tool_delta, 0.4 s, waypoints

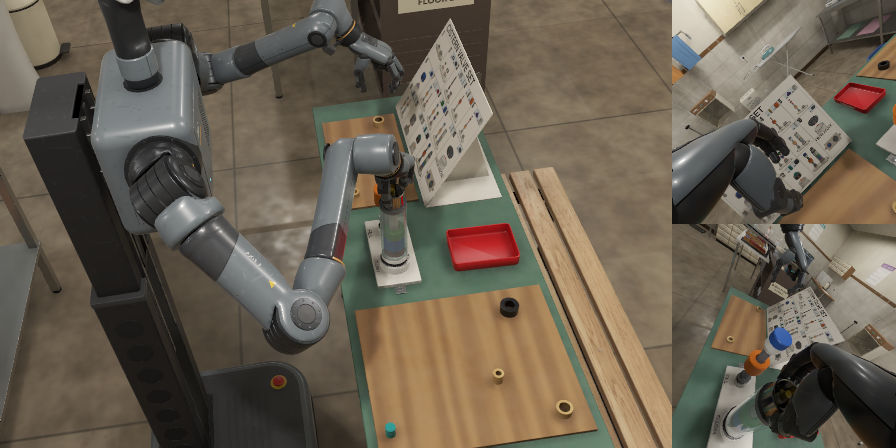R 33 1087 1173, 1 100 0, 39 0 92, 40, tips 13 17 123, 26 73 125, 6 74 125, -13 42 57. L 19 1057 1517, 0 100 0, -100 0 5, 50, tips 17 -13 124, 27 -80 125, 6 -80 125, -13 -41 66. Base. Camera 1310, -5 70 71, 100 8 0

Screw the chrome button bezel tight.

R499501512502500593485t506529493i499485497m500486495r500501499 L500497501500500500501t500500500i500499500m500500500r500500500 B500500500
